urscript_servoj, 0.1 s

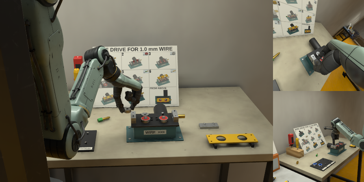R joints -7 0 117 -26 -91 42, 537 -21 136, -1 1 -100, 75 -66 -1, 13, tips 19 34 149, 21 77 150, 8 54 76, -14 51 67. Torso joints 789. Base. Camera -461 -428 699, 85 31 -42, 34 -94 -1
servoj([-0.1216, -0.0085, 2.0500, -0.4561, -1.5805, 0.7279])
rq_move(227)
set_thumb([0.019, 0.034, 0.149])
set_index([0.021, 0.077, 0.150])
set_middle([0.008, 0.054, 0.076])
set_ring([-0.014, 0.051, 0.067])
set_torso([0.789])
set_base([0.000, 0.000, 0.0000])

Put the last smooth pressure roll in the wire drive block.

servoj([-0.0111, 0.0611, 2.0238, -0.4136, -1.5727, 0.6215])
rq_move(255)
set_thumb([0.020, 0.044, 0.146])
set_index([0.022, 0.068, 0.147])
set_middle([0.008, 0.053, 0.076])
set_ring([-0.014, 0.050, 0.068])
set_base([0.000, 0.000, -0.0001])
